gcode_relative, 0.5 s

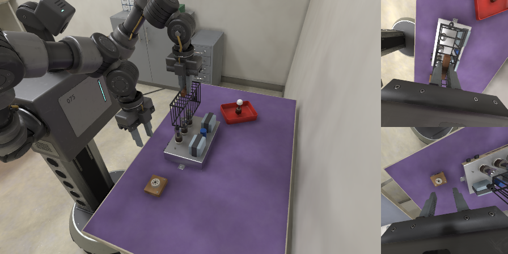R 403 -82 204, 12 -2 -99, 18 98 0, 40. L 464 132 265, 1 0 -100, 100 -3 1, 13. Camera 722 -500 700, -27 69 -67, 94 34 -3

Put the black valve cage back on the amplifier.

T2 G91 G1 X-13.6 Y-2.2 Z-65.3 A0.0 B0.0 C0.0 S0.0
